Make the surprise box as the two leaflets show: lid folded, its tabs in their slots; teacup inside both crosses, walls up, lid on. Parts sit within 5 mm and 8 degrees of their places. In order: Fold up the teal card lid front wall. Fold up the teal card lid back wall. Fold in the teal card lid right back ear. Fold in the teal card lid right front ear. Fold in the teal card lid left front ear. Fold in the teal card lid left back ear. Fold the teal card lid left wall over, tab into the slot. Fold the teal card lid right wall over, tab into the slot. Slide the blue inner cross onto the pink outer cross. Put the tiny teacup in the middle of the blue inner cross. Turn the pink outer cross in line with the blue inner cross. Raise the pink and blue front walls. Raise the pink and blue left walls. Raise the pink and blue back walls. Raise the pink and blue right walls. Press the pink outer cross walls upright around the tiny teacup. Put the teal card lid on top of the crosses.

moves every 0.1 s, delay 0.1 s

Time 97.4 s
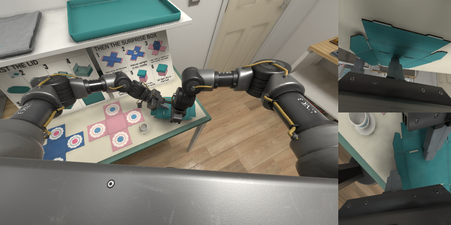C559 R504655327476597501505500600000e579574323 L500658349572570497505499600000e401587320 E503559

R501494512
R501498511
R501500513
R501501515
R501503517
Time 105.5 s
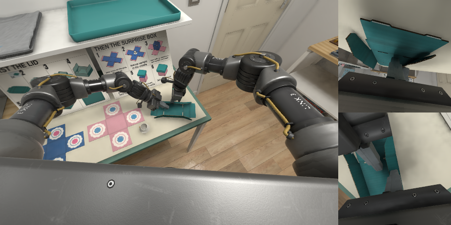C559 R506657359476597503506499600000e570570325 L500658350572570497505499600000e401587320 E503559

R500522497
R500522498
hold
R500520499
R501513500
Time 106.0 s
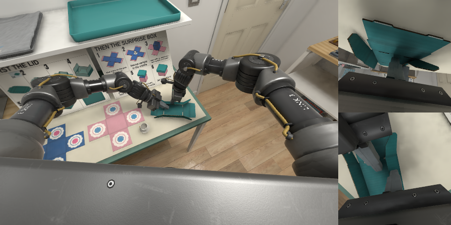C558 R506657359476597502505499600000e569571325 L500658350572570497505499600000e401587321 E503559

R501505501
R502497504
R502491509
R502489515
R500490519
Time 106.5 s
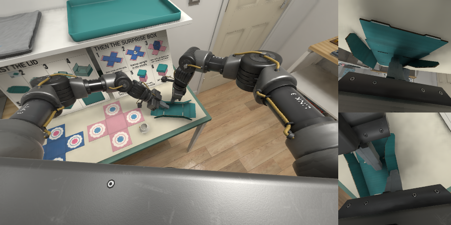C559 R506654361476597501505500600000e568568325 L500658349572570497505499600000e401587320 E503559

R500493521
R502494521500500501500
R516491518501500505500
R530490514501500509500e540493501
R541495513501500511500e551500497
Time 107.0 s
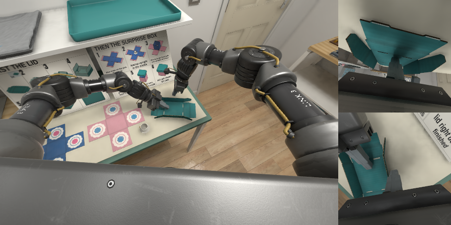C559 R512649370470595502505500600000e573565325 L500658349572569497505499600000e402587319 E503559

R543504512500500511500e547507492
R541514511500500511500
R535519511500500511500
R525521508500500509500
R515519505501500507500
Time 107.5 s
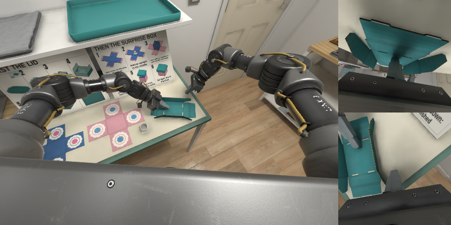C559 R531655375453588502505500600000e589571321 L500658349572570497505499600000e401587319 E503559

R506513503
R503506502
hold
hold
R500501482499501500500
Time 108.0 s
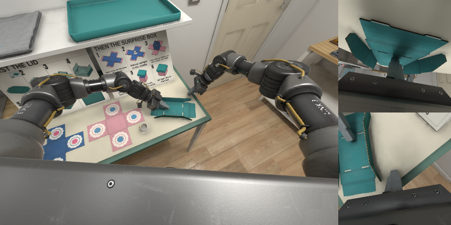C559 R533658375450587503505500600000e591574320 L500658349572570497505499600000e401587320 E503559

R502502465
R504501462500501501500
R502498471
R495499477
R488500479
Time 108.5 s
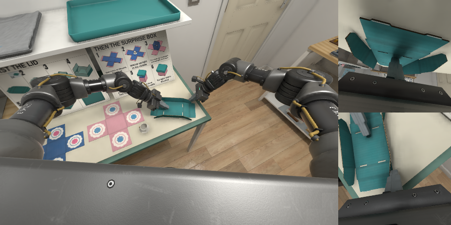C559 R532658360450586504506499600000e606577314 L500658349572570497505499600000e401587320 E503559

R481501480
R477500481e495502502
R474500485
R474499492
R475500502
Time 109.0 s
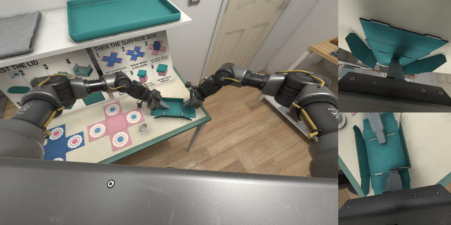C559 R521658351450586503506500600000e604579314 L500658349572570497505499600000e401587320 E503559

R478501511
R485502516
R491502516
R497501511
hold
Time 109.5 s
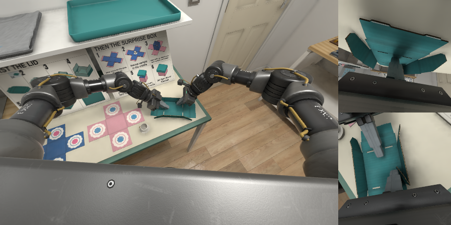C559 R514658357450586503506500600000e595579318 L500658349572570497505499600000e402587319 E503559

hold
R501501500
R505501492
R510500484
R519500485
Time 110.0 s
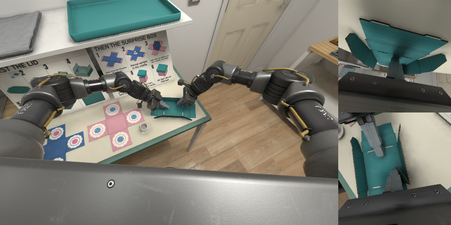C559 R516658353450586503506500600000e599579316 L500658349572569497505499600000e402587319 E503559

R525500492
R529501505
R527499511
R517489500
R506479482e519486495
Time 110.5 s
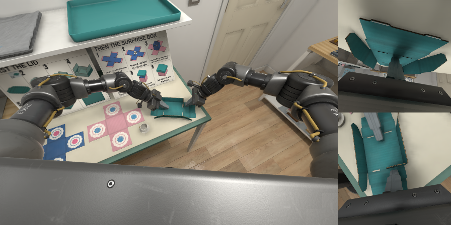C559 R529656353450586503506500600000e608578312 L500658349572570496505499600000e401587319 E503559

R499480466
R499487458
R500496454
R501501454
R501509455
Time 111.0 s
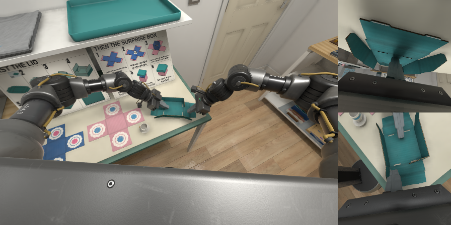C559 R529649332450586504507499600000e619576307 L500658349572570497505499600000e401587320 E503559

R501515459
R501520469
R501520485
R502513510e497504500
R504506529e494494507
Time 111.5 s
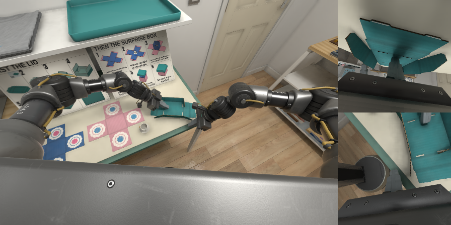C559 R529657319450586503506500600000e622583302 L500658349572570497505499600000e401587320 E503559

R506500536
R506498530
R499498526
R491499525
R483500525
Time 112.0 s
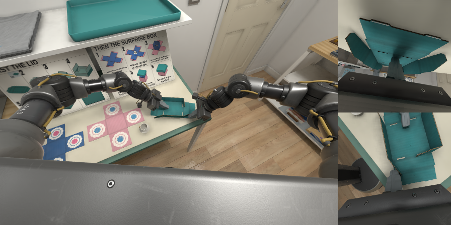C559 R529657335450586503506500600000e617580306 L500658349572570497505499600000e401587320 E503559

R479500524
R477501519
R476501513
R477501504
R479502495
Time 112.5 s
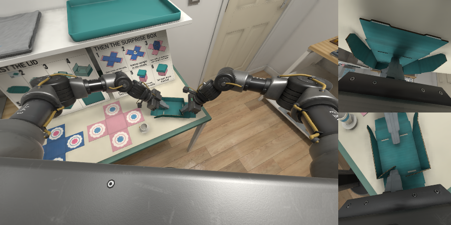C559 R518657343450586503506500600000e605581313 L500658349572570497505499600000e401587319 E503559

R484503487
R489502485
R495501490
hold
hold
